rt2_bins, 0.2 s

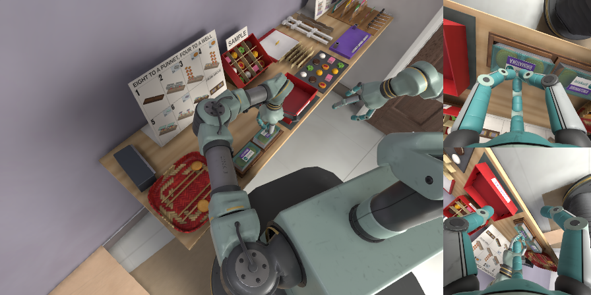R 389 -401 203, 45 15 -88, -72 65 -25, 89, tips 0 -53 147, 45 26 147, -46 26 146. L 487 -148 75, 4 -8 -100, -95 32 -6, 6, tips 0 11 147, 10 -6 146, -10 -5 146. Base. Camera 31 299 873, 47 -25 -85, -41 -91 5

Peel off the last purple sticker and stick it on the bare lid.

0 128 128 128 128 128 128 94 128 128 128 128 128 128 128 128 128 127 129 128 128 128 128 243 128 128 128 128 128 128 128 128 128 128 128 128
